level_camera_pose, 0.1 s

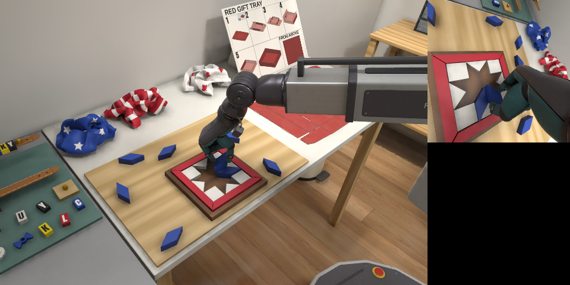R 46 636 693, 33 95 0, -93 32 18, 7, tips 15 27 121, 15 66 123, 7 32 76, -8 29 69, -16 31 60. Base. Camera 1492, 3 64 77, 100 -4 0
R511659423533595500407532518007t500500500i500500500m500500500r500500500l500500500 B500500500

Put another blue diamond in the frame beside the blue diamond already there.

R511656423531595501407530519000t501506498i501494499m500500498r500500497l500501499
